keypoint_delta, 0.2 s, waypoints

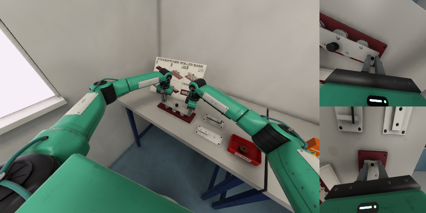R 206 526 506, -1 100 -1, -40 -1 -92, 30. L 35 526 637, 0 100 1, -92 0 38, 14. Base. Camera 580, 0 68 73, 100 0 0

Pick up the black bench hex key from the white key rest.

R501494500499500501500500501 L500495501 B500500501
